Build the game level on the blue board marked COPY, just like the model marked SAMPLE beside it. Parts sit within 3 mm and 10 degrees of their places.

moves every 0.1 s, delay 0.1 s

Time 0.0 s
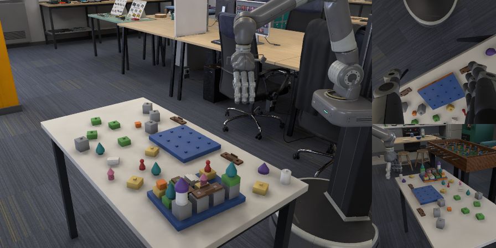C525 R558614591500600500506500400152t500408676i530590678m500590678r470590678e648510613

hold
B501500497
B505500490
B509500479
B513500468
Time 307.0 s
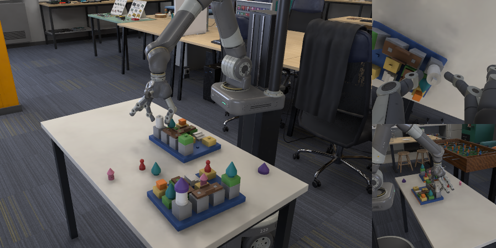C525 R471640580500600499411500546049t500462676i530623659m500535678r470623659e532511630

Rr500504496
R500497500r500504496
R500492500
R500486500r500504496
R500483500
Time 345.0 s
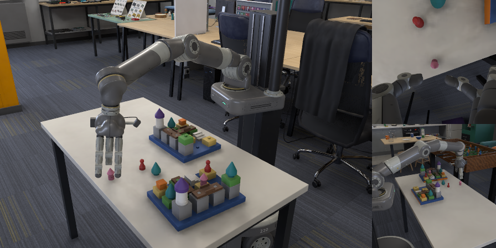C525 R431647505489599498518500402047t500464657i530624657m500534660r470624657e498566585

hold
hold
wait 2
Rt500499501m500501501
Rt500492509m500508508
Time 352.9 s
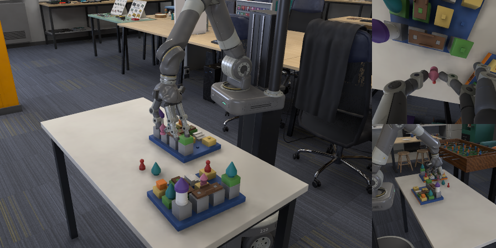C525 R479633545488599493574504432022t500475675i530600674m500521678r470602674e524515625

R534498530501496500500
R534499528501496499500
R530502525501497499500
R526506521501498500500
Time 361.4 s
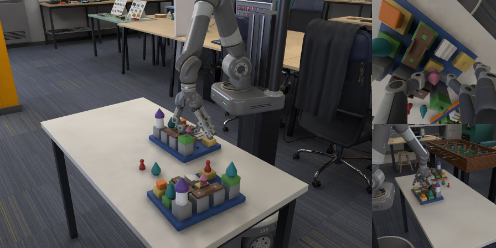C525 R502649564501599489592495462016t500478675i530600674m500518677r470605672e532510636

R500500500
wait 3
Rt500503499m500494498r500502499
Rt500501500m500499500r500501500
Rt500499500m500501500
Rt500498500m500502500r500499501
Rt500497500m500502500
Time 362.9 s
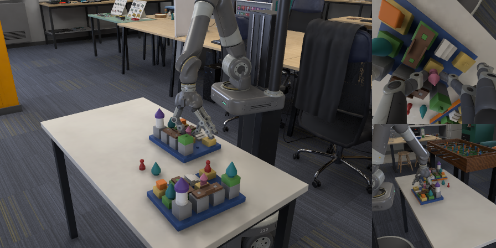C525 R502649564501599489593495463024t500475675i530610669m500523678r470613667e532510636

Ri500510492r500505496
Ri500509492
hold
R500500501500503500500i500503497r500505496
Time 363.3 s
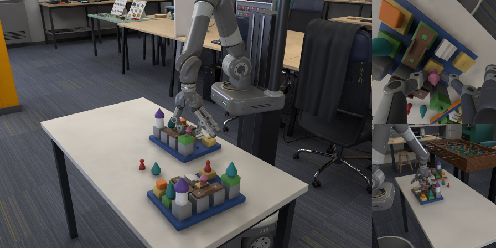C525 R502649564501599489593495463026t500474676i530621660m500524678r470619662e532510636

R500500500500506500500r500504496
R500500500500509500500
R500500500500511500500
R500500500500512500500
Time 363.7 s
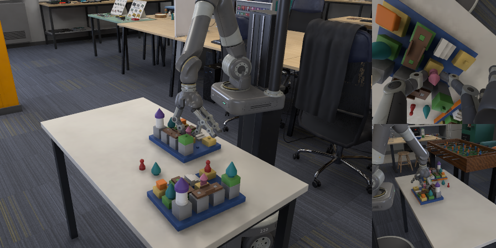C525 R502649564500599489589495455026t500474676i530624657m500524678r470623658e533510635

R500499500500513500500
R501499500500513500500
R501500501500513500500
R500500500500512500500
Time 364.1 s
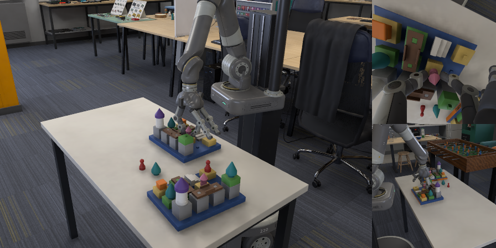C525 R502648564498599489578495438026t500474676i530624657m500524678r470624657e535509634

R500500500500510500500
R500500500500508500500
R500500500500506500500
hold
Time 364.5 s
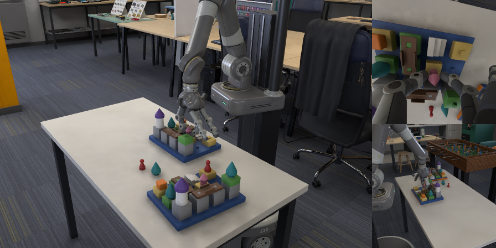C525 R502649564496599489567495426026t500474676i530624657m500524678r470624657e536509634

hold
Rt500502500m500499500
Rt500505500m500495500
Rt500505500
Rt500505500m500495500
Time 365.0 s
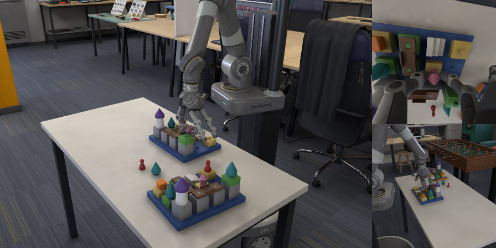C525 R502649564496599489566495425021t500476676i530624657m500521678r470624657e537509634

Rt500502500m500499500
Rt500503499i500499501m500496499r500499501
Rt500505498i500494505m500491497r500494505
Rt500507497i500493506m500488495r500493506
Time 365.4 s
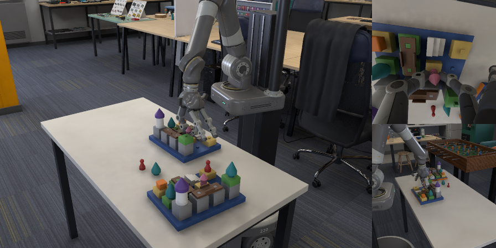C525 R502648564496599489566495425018t500478676i530624658m500520678r470624657e537509634

Ri500492506r500492506
Rt500508497i500492506m500489496r500492506
Ri500492506r500492506
Ri500492505m500490497r500492505
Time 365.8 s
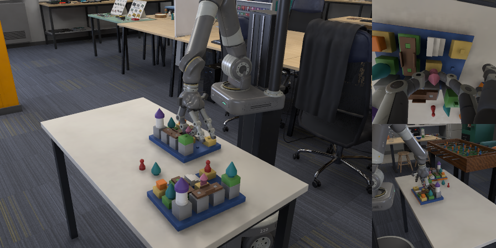C525 R502649564496599489566495425016t500479676i530614666m500518677r470614665e537509634

Ri500492505r500492505
Ri500492505r500492505
R500500501500498500500i500492505r500492505
R499500501500494500500i500491504r500492504
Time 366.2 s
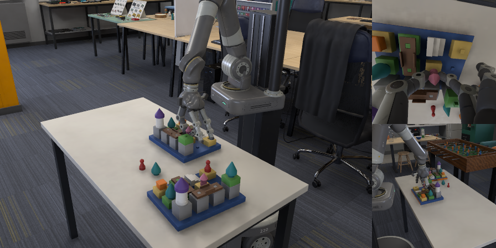C525 R502649564496599489566495425016t500479676i530604672m500518678r470604672e537509634

R499500500500492500500i500494503r500493503
R500501500500492500500i500495502m500489496r500495502
R500501500500493500500
R500501500500493500500
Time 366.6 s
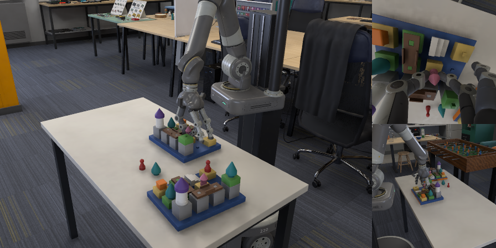C525 R502649564497599489574495433016t500479676i530596676m500518678r470596675e536509634

R500501500500492500500
R500500500500492500500
R500500500500492500500
R500500500500492500500
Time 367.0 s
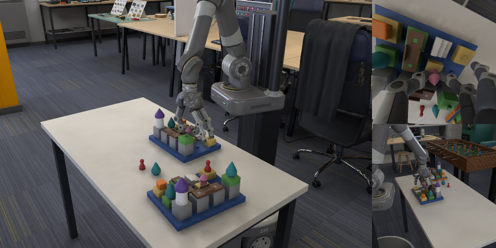C525 R502649564498599489582495443016t500479676i530595676m500518678r470596676e535510635

R500500500500492500500
R500500500500493500500
R500500500500493500500
R500500500500492500500
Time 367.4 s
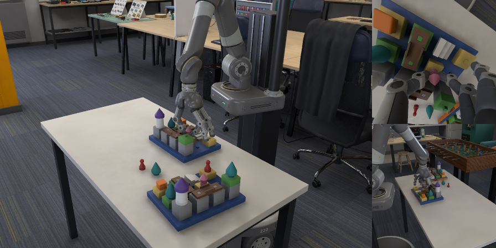C525 R502649564499599489588495453016t500479676i530595676m500518678r470596676e533510635

R499501500500492500500
R499501500500492500500
R500500500500495500500
R500500500500498500500
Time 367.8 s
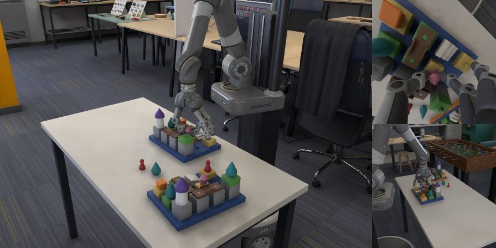C525 R502649564501599489593495464016t500479676i530595676m500518678r470596676e532510636

hold
hold
R500501500
hold
hold
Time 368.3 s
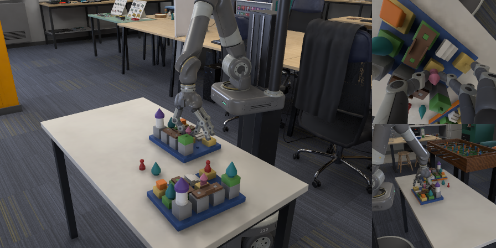C525 R502649564501599489593495464016t500479676i530595676m500518678r470596676e531510636

hold
hold
R500501500500499500500
R500502500500498500500
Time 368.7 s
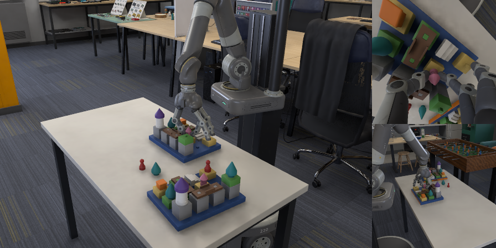C525 R502649564501599489593495465016t500479676i530595676m500518678r470596676e531510636

R500502500
R500502500500499500500
R500502500
R500500500
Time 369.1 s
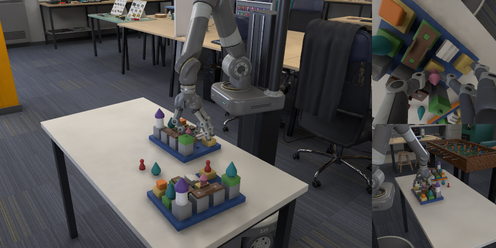C525 R502650564501599489594495467016t500479675i530595676m500518678r470596676e530511635

hold
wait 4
Rt500506498m500490496r500499501
Rt500503499m500496498r500499500
Rt500499500m500501500r500500499
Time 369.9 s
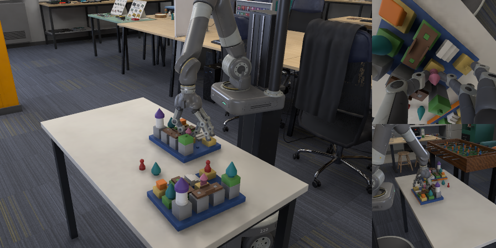C525 R502650564501599489594495467016t500479675i530595676m500518678r470596676e530511635

Rt500498500m500502500r500501500
Rt500497500m500502500r500501500
Rt500496500m500503500
Rt500491500i500511494m500507500r500510495
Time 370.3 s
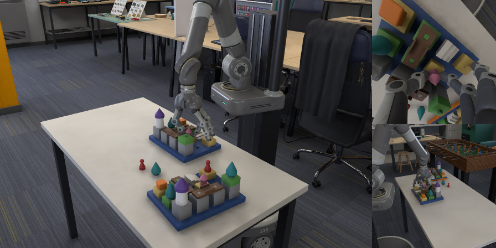C525 R502650564501599489594495467020t500478675i530595676m500521678r470596676e530511635

Ri500517491r500519489
Rt500495500i500517490m500505500r500519488
Ri500515490r500516489
Ri500513490r500511491
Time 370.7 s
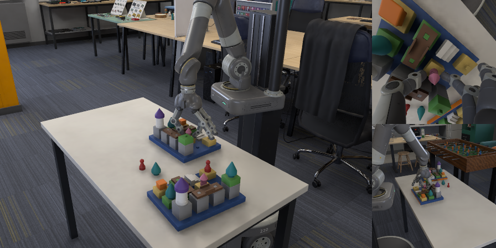C525 R502650564501599489594495467034t500470676i530610668m500527678r470612667e530511635

Ri500510492r500507494
Ri500506495r500504496
hold
hold
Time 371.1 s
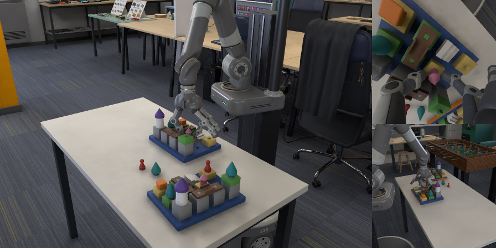C525 R502650564501599489594495467036t500469676i530623658m500528678r470623658e530511635

R500495501i500501499
R500489501r500501500
R500484500
R500481499
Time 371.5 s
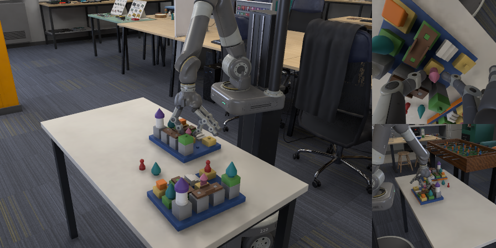C525 R502648564501599489594495467036t500469676i530624657m500528678r470625656e532510636

R500477499
R500473499
R498469495501502500500
R495469490502506500500
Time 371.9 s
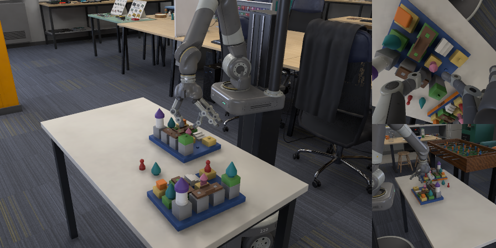C525 R502638564501599489594495467036t500469676i530625657m500528678r470625657e541507639

R491478484502511499500
R488489480501516499500
R487498479501518500500
R489501480501518500500
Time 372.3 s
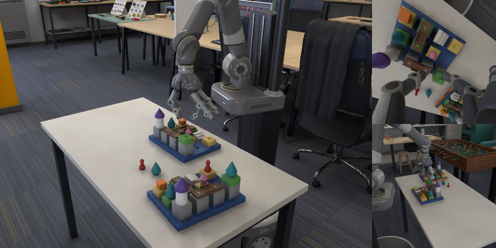C525 R498628558500600491587496452036t500469676i530625657m500528678r470625657e541507638

R489502481501518500500
R489502482501519500500
R490502482501518500500
R490502481500518500500
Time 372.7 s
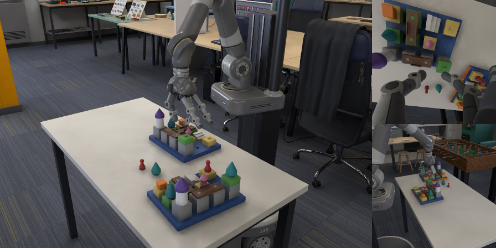C525 R493628549498600493570497429036t500469676i530625657m500528678r470625657e532511632

R489502481500518500500
R489502482501518500500
R489502482501518500500
R489503481500518500500
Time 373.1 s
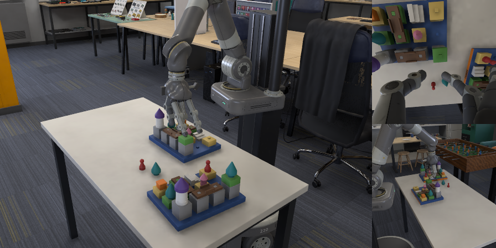C525 R488629541497600496547498412036t500469676i530625657m500528678r470625657e526515625

R489503481500518500500
R489502482500518500500
R489502482500518500500
R490502483500518499500
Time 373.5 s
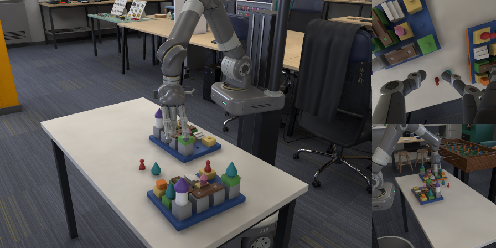C525 R483631533496600497520498402036t500469676i530625657m500528678r470625657e521519617

R490502483500518499500
R490502482500518500500
R489502482500518500500
R489503482500518499500
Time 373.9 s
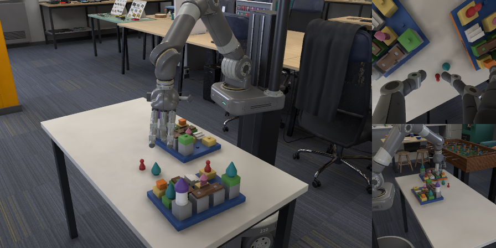C525 R479631525497600499492499400036t500469676i530625657m500528678r470625657e518524610

R490504482500517499500
R490505482500517499500
R491509484500518499500
R492513486500518499500
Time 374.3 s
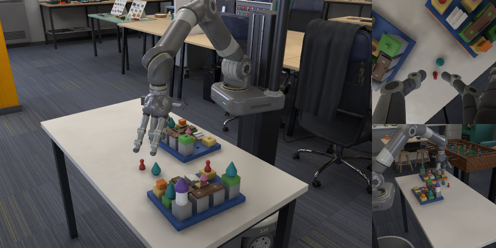C525 R474633517499600500465500406036t500469676i530625657m500528678r470625657e515531601

R494517490499518500500
R497521493499517500500
R498524497499514500500
R499526499499510500500
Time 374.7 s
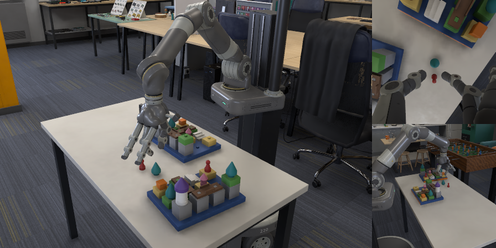C525 R472641513500600501440501420036t500469676i530625657m500528678r470625657e513537595

R499523500500505500500
R499520500500502500500
R499515500
R500511501
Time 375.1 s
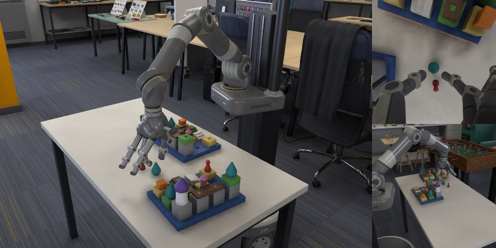C525 R471651512501600501432501426036t500469676i530625657m500528678r470625657e511541592

hold
hold
hold
R500500500
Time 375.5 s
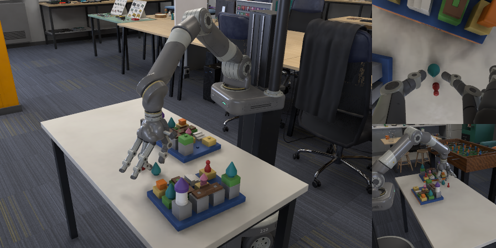C525 R471654512501600500432501426036t500469676i530625657m500528678r470625657e511542592

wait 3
R500501500t500493500m500507500
R500503500
R500504500m500505500
R500505500
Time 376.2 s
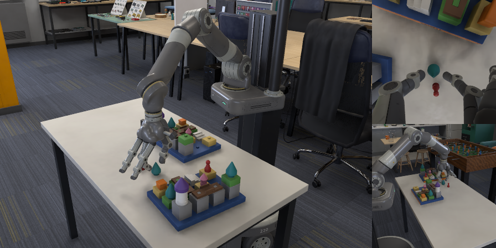C525 R471655512500600500432500426045t500465676i530625657m500533678r470625657e511543591

R500506500
R500506500
R500505500
R501505500
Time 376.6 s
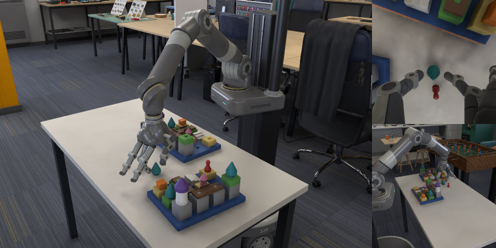C525 R471657512500600500432501426049t500463676i530625657m500535678r470625657e510544591

R501506500
R500506500
R500505501
R500504501
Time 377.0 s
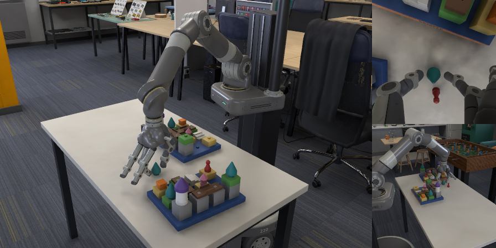C525 R471660512500600500432501426049t500463676i530625657m500535678r470625657e510545590

R500503500
R499502500
hold
R500500501
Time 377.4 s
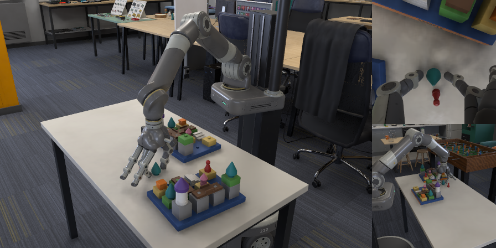C525 R471661512500600500432501426049t500463676i530625657m500535678r470625657e509545590

hold
R500500500
Rt500504500m500496500
Rm500495500
Rt500505500
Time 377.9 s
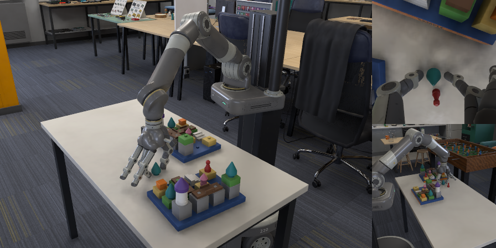C525 R471661512500600500432500426048t500463676i530625657m500534678r470625657e509545590

Rt500504500m500495500
Rt500504500m500495500
Rt500504500m500495500
Rt500504500m500495500
